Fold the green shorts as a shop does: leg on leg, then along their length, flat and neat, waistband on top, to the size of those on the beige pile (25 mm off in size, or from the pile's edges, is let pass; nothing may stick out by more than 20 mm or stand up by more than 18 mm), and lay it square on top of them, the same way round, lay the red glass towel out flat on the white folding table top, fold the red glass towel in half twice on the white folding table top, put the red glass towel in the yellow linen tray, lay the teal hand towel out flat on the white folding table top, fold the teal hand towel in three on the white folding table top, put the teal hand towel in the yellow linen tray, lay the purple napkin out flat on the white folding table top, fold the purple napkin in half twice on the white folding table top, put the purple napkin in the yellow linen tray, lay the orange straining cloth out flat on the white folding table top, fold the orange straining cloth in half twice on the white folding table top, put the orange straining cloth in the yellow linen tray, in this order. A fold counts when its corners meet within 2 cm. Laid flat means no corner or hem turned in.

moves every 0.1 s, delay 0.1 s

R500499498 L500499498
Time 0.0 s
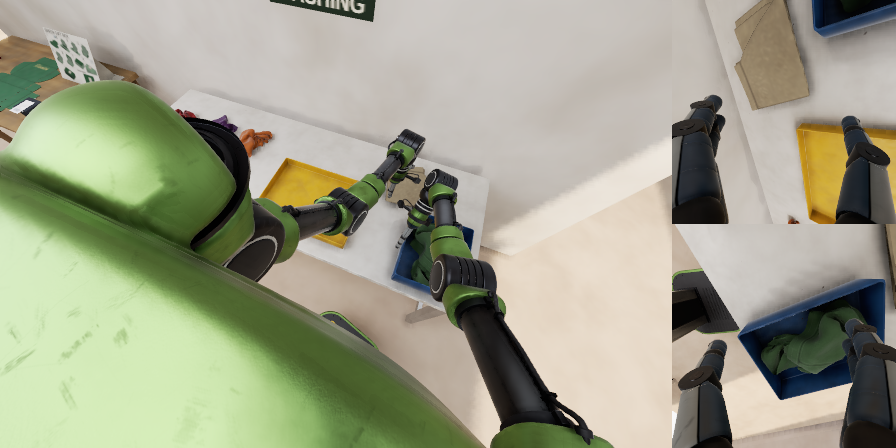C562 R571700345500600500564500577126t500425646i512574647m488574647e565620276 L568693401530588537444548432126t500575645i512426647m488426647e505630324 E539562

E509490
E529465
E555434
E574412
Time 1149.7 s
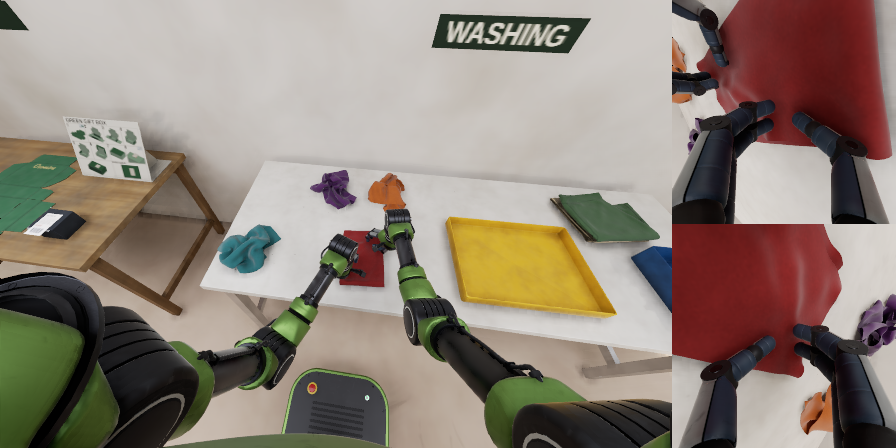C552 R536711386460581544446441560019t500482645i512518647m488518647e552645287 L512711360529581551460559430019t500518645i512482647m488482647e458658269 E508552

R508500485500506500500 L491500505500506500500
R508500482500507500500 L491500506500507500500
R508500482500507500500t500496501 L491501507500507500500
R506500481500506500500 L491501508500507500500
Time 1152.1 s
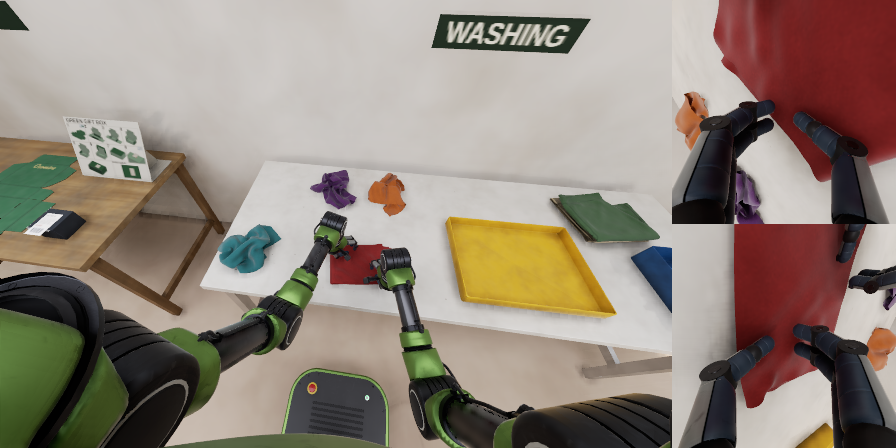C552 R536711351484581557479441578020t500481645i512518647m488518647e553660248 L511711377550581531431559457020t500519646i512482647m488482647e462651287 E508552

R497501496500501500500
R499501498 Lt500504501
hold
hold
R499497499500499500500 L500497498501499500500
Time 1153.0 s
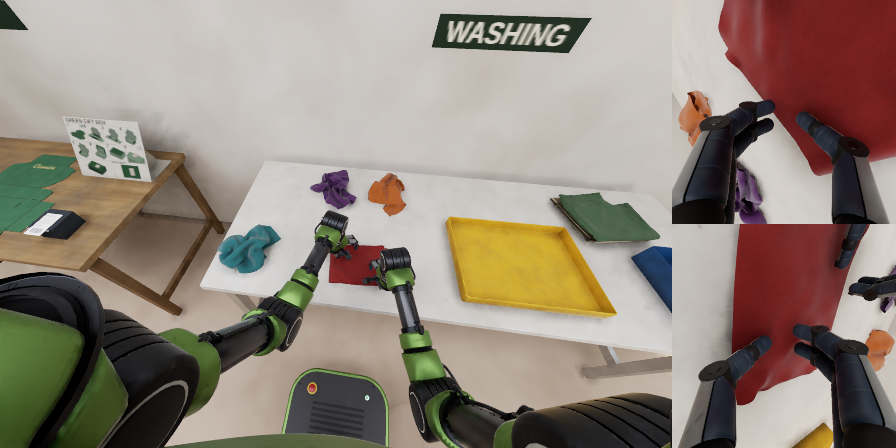C552 R535709350482581556476441577024t500477647i512518647m488518647e553660246 L512708376549581533432559456024t500523647i512482647m488482647e462651286 E508552

R503494521500487500500t500504499 L494494480500486499500t500497499
R502496523500488500500 L495496479500487499500
R502497524500488500500 L495498478500488500500t500498499
R502497525500489500500 L495499478500488500500
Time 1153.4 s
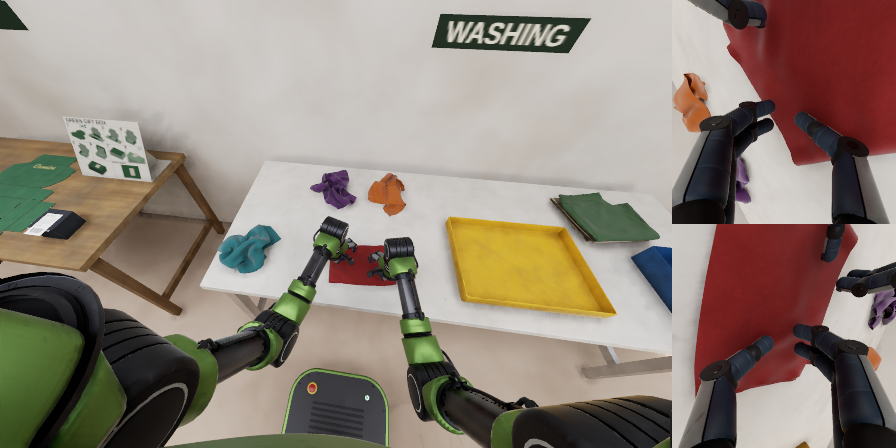C552 R536707358473581553465441572021t500480646i512518647m488518647e552659254 L510706370543581541441559445022t500520646i512482647m488482647e459654279 E508552

R502498524500489499500 L495499477500489500500t500499500
R501499524500489499500 L495499478500488500500
R501500524500489500500 L496499477500488500500
R501502523500489500500 L496502478500487500500
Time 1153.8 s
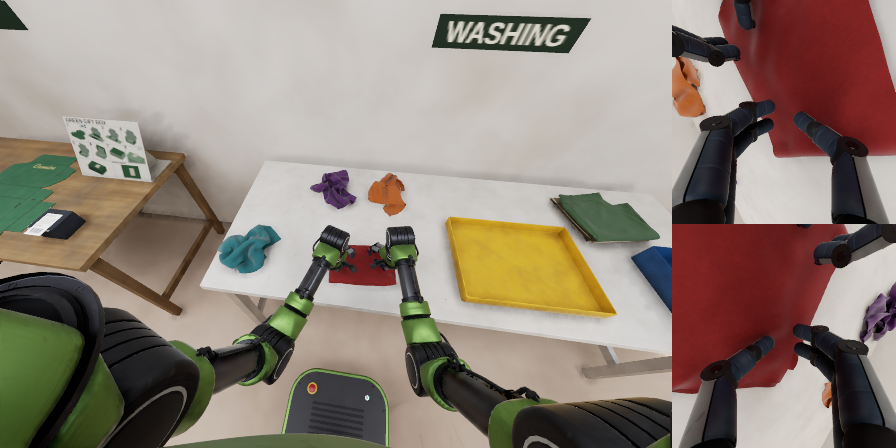C552 R536707367467581548455441567021t500481646i512518647m488518647e552656264 L508706362536581547449559437020t500519646i512482647m488482647e457657271 E508552

R500504521501489500500 L497504479500488499500
R500506515501490500500 L499507484500490499500
R499507510501493500500 L500508489500493500500
R500505504 L500507494
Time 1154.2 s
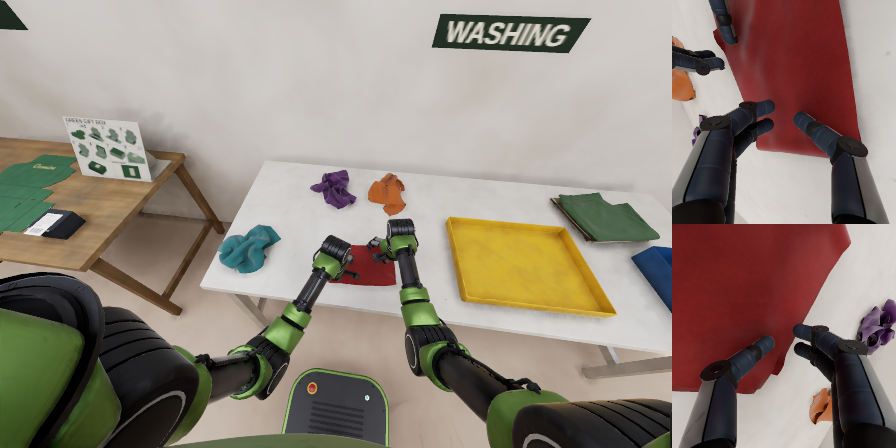C552 R536708373460581544447441560021t500481646i512518647m488518647e553652273 L507708356530581551459559431020t500519646i512482647m488482647e455659265 E508552

hold
hold
R500500499
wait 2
R499500499
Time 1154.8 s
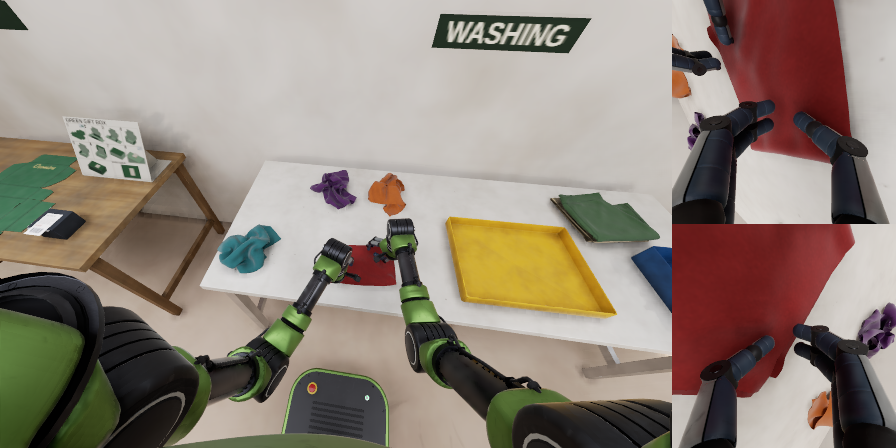C552 R536710374460581543445441559021t500481646i512518647m488518647e553652274 L507709355528581552460559430020t500519646i512482647m488482647e454659264 E508552

R499501499 L500500499
L500502499
R500502499 L500503499
R500502499 L500503499
L500502500
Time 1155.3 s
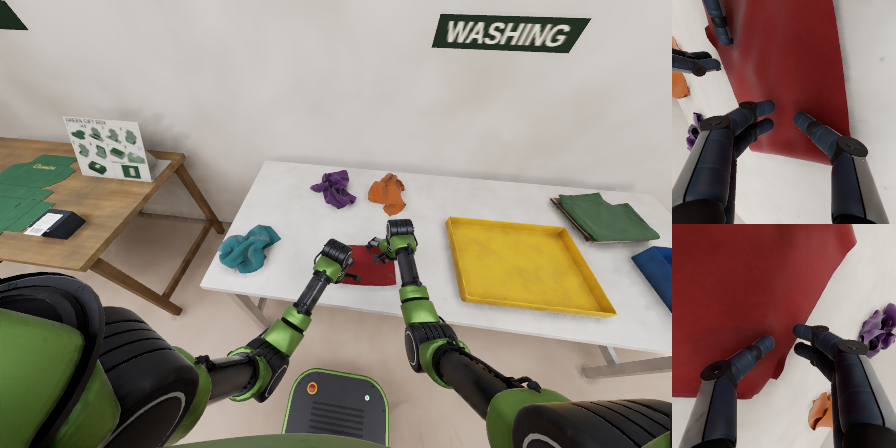C552 R536710374460581543445441559020t500481646i512518647m488518647e553652274 L507710355528581552460559430020t500519646i512482647m488482647e454659264 E508552

hold
R500500499
L500500499
hold
Rt500499500
Lt500501500
hold
R500500500
hold
Rt500498500
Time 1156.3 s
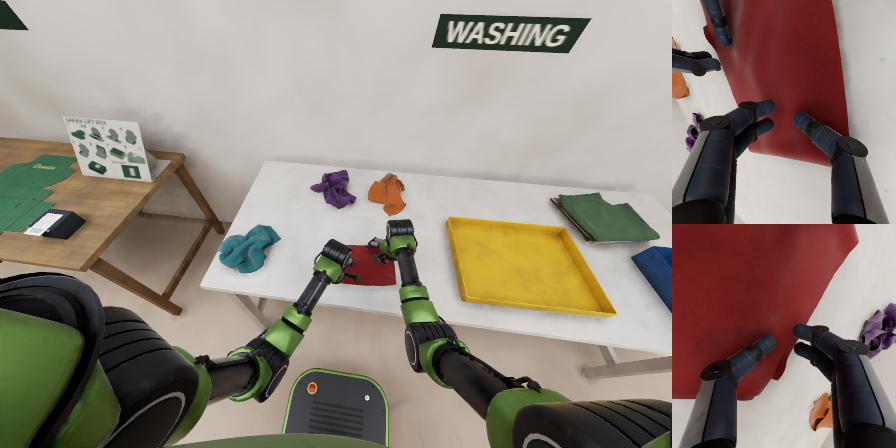C552 R536711375460581543445441559020t500482645i512518647m488518647e553652274 L507711355528581552460559430020t500519645i512482647m488482647e454659264 E508552

Lt500502500
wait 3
R501500496500501500500 L498500501500501500500
R503499493500502500500 L497500503500503499500t500502501
R504499488500504500500t500498501 L496500505500504499500
R505499484500505500500 L495500507500506500500
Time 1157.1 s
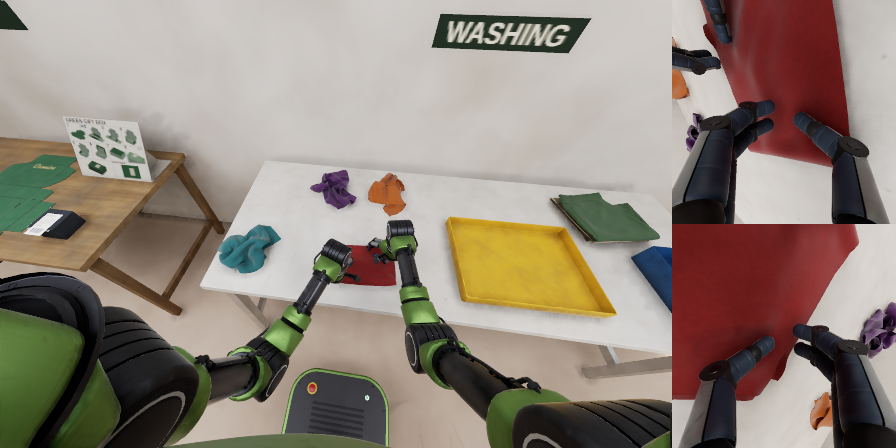C552 R536711374460581544446441560020t500481645i512518647m488518647e553652273 L507711355529581551459559430020t500519645i512482647m488482647e454659264 E508552

R505499482500506500500 L495500509500506500500
R505500481500507500500 L495500510500507500500
R504500481500507500500 L496500510500507500500
R503500481500507500500 L496500511500507500500t500502501
